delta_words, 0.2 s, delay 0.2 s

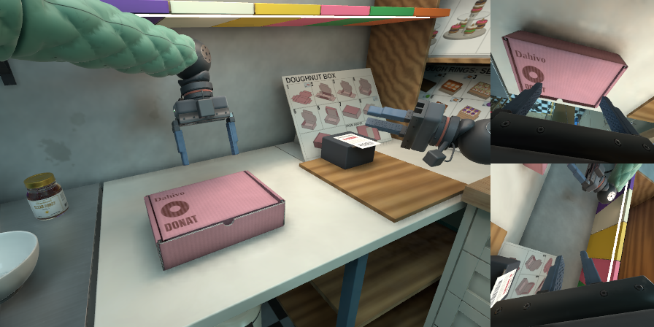R 286 154 582, -82 -13 55, -24 -80 -54, 30. L -85 209 528, 16 93 -34, 90 0 44, 104. Base. Camera 354, -2 40 91, 100 4 0

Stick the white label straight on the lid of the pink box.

R right 36 down 39 away 39 tipnear 19 cw 14 tipleft 10 L right 0 B500500500
